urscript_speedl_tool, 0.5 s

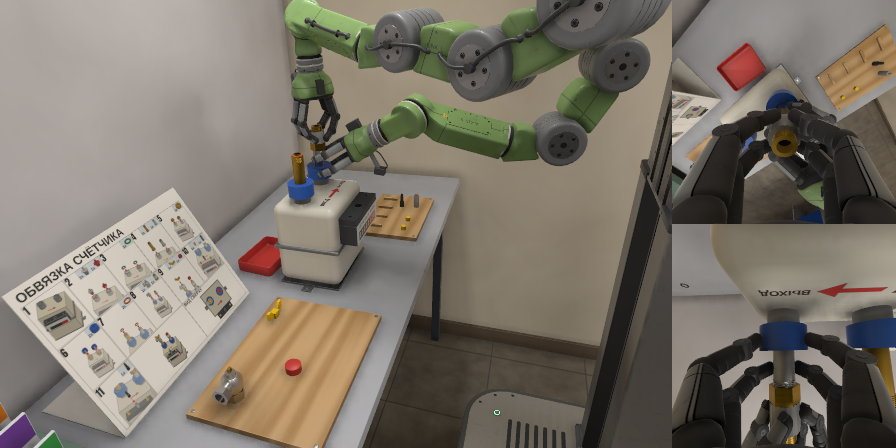R -61 411 1110, -82 48 31, -36 0 -93, 43, tips 19 -30 145, 18 29 145, -18 17 145, -18 -18 144. L -70 345 1115, 1 100 0, 87 -1 50, 6, tips 19 11 145, 18 -11 146, -18 -13 146, -18 15 146. Base. Camera 1370, -3 46 89, 100 7 0

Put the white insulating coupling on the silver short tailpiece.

speedl(in_tool([0.000, 0.000, 0.000, 0.00, 0.00, 0.00]), a=5) # right
rq_move(198) # right
set_thumb([0.000, 0.000, 0.000]) # right
set_index([0.002, 0.000, 0.000]) # right
set_middle([0.002, -0.001, 0.001]) # right
set_ring([0.002, -0.001, 0.003]) # right
speedl(in_tool([0.000, -0.002, -0.005, -0.01, 0.01, -0.24]), a=5) # left
rq_move(229) # left
set_thumb([0.003, 0.027, 0.009]) # left
set_index([-0.004, -0.033, 0.013]) # left
set_middle([-0.004, -0.038, 0.013]) # left
set_ring([-0.004, 0.038, 0.015]) # left
set_base([0.000, 0.000, 0.000])
